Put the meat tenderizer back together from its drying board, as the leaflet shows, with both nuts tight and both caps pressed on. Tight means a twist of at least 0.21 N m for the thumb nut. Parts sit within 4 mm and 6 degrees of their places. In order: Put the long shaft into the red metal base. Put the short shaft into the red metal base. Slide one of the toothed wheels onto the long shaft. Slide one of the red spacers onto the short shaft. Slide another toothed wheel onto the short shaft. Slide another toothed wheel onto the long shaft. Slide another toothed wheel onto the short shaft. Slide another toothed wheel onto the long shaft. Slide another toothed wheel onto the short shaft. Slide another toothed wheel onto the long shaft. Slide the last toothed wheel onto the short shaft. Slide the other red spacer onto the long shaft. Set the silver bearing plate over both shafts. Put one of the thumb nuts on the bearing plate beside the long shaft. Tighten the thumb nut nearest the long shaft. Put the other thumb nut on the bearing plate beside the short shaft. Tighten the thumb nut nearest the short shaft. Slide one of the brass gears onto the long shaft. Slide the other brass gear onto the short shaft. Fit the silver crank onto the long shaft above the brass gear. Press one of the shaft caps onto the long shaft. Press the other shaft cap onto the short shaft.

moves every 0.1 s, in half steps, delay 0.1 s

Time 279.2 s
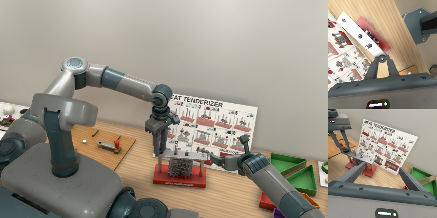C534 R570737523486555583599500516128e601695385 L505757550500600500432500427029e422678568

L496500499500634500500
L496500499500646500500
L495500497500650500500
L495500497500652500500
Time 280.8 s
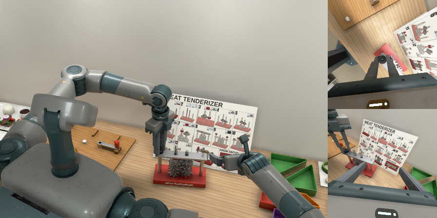C534 R570737523486555583599500516128e601695385 L504758549500600500569500573028e421686569

L497500497500650500500
L495500497500652500500
L495500495501652502500
L495500495501652502500e506506498
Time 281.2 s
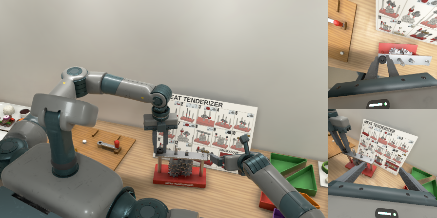C534 R570737523486555583599500516128e601695385 L504758549501600500600499500027e421688569

L495500495501652502500
L495500495500652500500
L493500496501652502500
L491500496501646502500
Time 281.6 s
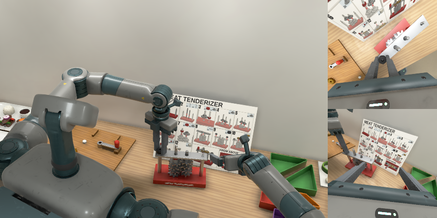C534 R570737523486555583599500516128e601695385 L505758550501600501568500427027e421689569

L491502498501622502500
L489502499499590502500
L489502499499552502500
L490502501501526502500
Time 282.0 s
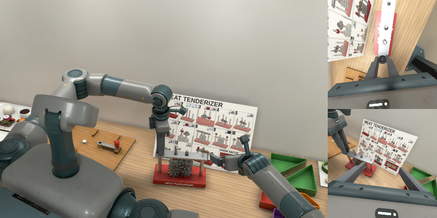C534 R570737523486555583599500516128e601695385 L505758550501600500512500401027e421691569

hold
hold
hold
hold
L490502501501498502511
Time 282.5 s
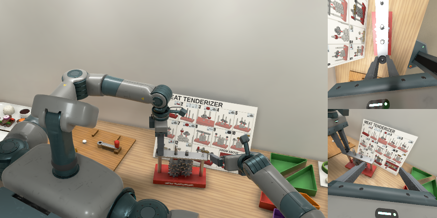C534 R570737523486555583599500516128e601695385 L505758550501600500504500400027e421691569

hold
hold
hold
hold
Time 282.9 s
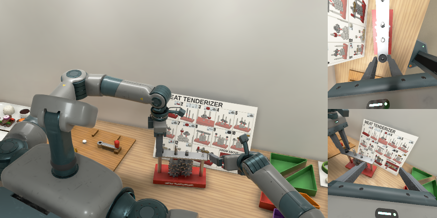C534 R569737523486555583599500516128e601695385 L503758550501600500505500400038e421691569

hold
hold
hold
hold
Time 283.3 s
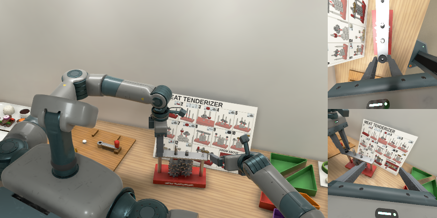C534 R570737523486555583599500516128e601695385 L504758550500600500505500400038e421691569

L498496499500486500500
L499496498500464500500
L499496498500426500500
L498498499500392500500e504492499
L498498499500368500500
